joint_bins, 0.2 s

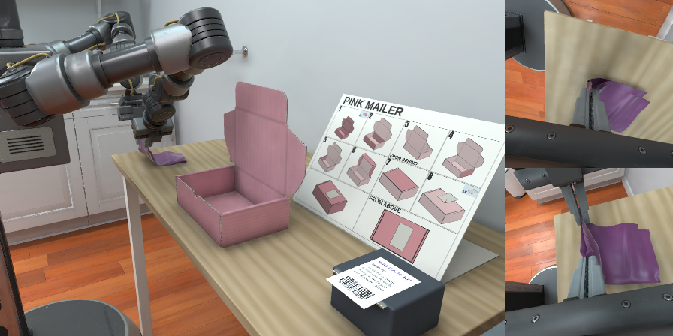R joints 111 23 -124 133 -14 -11 -83, 374 16 79, -1 72 -70, 100 1 0, 2. L joints 113 24 -108 137 -60 4 112, 373 118 61, 0 -18 -98, 100 1 0, 3. Torso joints 604. Base. Camera 69 -1195 425, 46 82 -34, 87 -49 0

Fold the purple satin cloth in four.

115 125 126 134 128 110 122 0 119 124 125 139 128 111 138 0 128 128 128 128
